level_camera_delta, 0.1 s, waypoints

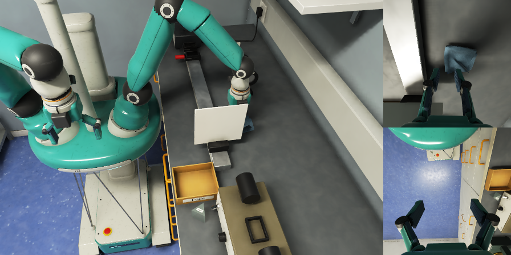R -289 554 465, 0 100 0, 99 0 16, 96. L 173 762 742, 3 100 1, 99 -3 16, 34. Camera 823, 0 74 67, 100 -1 0

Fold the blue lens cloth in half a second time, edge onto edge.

R500500500 L502496497500500501500
